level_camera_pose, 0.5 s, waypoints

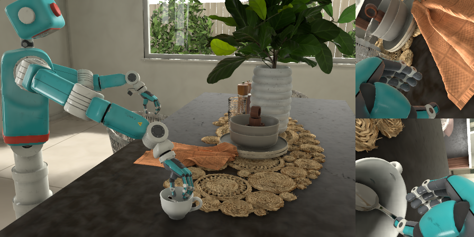R 5 405 768, -10 95 -31, 95 -1 -32, 20, tips 10 16 82, 14 46 83, 3 46 83, -9 46 80, -19 47 72. L -113 341 1378, 2 100 -1, -97 2 24, 30, tips 10 -11 82, 14 -51 83, 3 -51 83, -8 -52 80, -18 -53 72. Camera 480, 0 26 97, 100 0 0
R501601442490595469595499468020t500500500i500500500m500500500r500500500l500500500 L472585594502600499403502524030t500500500i500500500m500500500r500500500l500500500

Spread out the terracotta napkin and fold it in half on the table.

R501587450490595469595499468029t500495500i500505500m500505500r501506500l501505500 L473585595502600499403502524031r500501500
